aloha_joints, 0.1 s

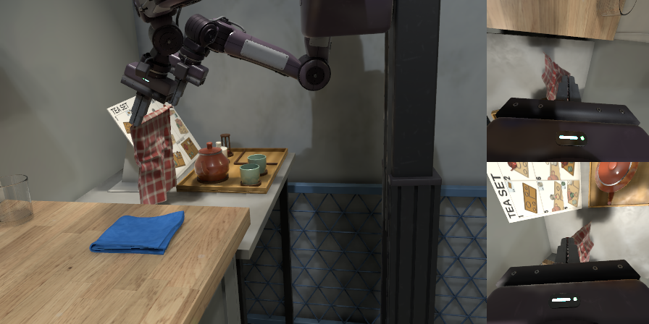R joints 5 5 -12 116 -47 -93 -26, 502 -130 289, 47 -5 -88, -88 9 -47, 2. L joints 78 39 -91 108 -68 -36 55, 526 107 289, 47 -5 -88, 88 -9 47, 2. Torso joints 930. Base. Camera 111 1169 515, 15 -94 -30, -99 -14 -7
[1.361, 0.685, -1.595, 1.877, -1.188, -0.623, 0.964, 0.01, 0.087, 0.091, -0.203, 2.017, -0.812, -1.631, -0.451, 0.02, 0.930, 0.000, 0.000, 0.000]

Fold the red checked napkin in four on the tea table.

[1.322, 0.707, -1.619, 1.927, -1.159, -0.677, 0.977, 0.00, 0.033, 0.172, -0.257, 2.054, -0.800, -1.584, -0.378, 0.05, 0.929, 0.000, 0.000, 0.000]
